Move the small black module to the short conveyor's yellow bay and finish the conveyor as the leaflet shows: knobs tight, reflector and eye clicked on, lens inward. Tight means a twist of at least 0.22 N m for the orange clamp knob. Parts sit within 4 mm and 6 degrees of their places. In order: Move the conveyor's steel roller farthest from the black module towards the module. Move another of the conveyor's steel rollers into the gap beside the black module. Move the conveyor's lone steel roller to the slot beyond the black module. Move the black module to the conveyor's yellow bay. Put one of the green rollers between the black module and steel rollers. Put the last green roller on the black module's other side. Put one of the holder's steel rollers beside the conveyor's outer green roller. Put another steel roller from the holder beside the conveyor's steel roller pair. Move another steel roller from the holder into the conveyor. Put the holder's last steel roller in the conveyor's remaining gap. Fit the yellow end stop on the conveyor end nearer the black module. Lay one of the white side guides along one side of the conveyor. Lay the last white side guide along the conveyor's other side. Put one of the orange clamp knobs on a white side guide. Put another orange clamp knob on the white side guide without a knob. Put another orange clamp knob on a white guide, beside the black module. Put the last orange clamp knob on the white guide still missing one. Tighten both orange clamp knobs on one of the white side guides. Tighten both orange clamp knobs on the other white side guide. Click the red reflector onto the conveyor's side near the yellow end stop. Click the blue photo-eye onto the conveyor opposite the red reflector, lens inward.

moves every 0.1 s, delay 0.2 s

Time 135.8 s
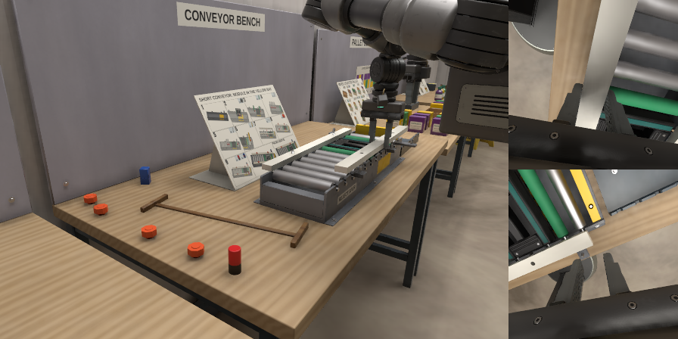C519 R637547559500600500574500567030e694461570 L591570502501600499419501559031e541477477

hold
hold
L500503499
L499507499
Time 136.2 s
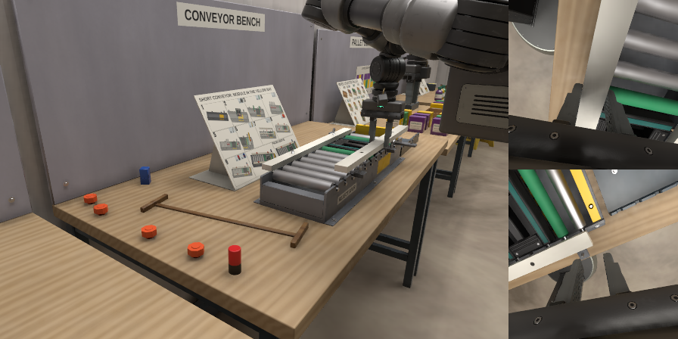C519 R637547559500600500574500567030e694461570 L591570502501600499419501559031e541476477

L499510499
L499509500
L500507500
L500505500
